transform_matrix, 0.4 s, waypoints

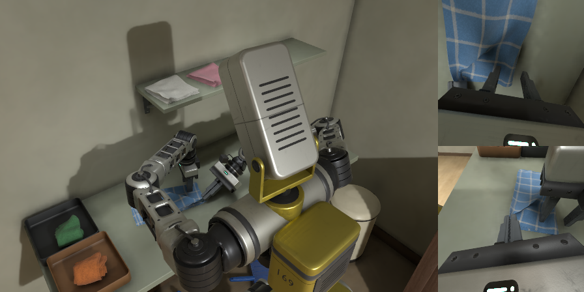R 408 -74 24, 10 86 -50, 97 2 24, 2. L 509 -68 16, 8 -3 -100, 95 -31 8, 44. Base. Camera -303 468 917, 61 -52 -60, -65 -76 0
right matrix: -0.213 0.972 0.102 0.408 0.511 0.022 0.859 -0.074 0.833 0.236 -0.501 0.024; gripper: 0.002
left matrix: 0.310 0.947 0.079 0.509 0.951 -0.309 -0.028 -0.068 -0.002 0.084 -0.996 0.016; gripper: 0.044
base: 0.000 0.000 0.000

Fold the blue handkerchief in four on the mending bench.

right matrix: -0.213 0.972 0.102 0.403 0.513 0.022 0.858 -0.075 0.832 0.235 -0.503 0.024; gripper: 0.000
left matrix: 0.310 0.947 0.082 0.509 0.951 -0.308 -0.027 -0.068 -0.001 0.086 -0.996 0.014
